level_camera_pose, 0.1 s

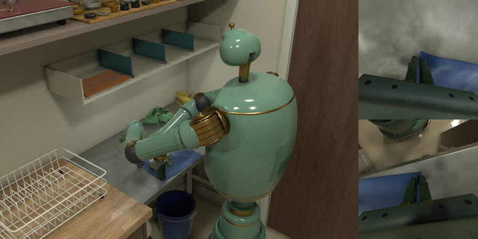R -90 1044 1355, 6 100 7, -65 10 -75, 8. L -204 1044 1457, 6 100 7, 65 -10 75, 8. Base. Camera 1919, 0 48 88, 100 1 0
R478761589506600507435510425008 L449761614506600507565490575008 B500500500

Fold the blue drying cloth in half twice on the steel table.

R478761589506600507435510425009 L449761614506600507565490575009
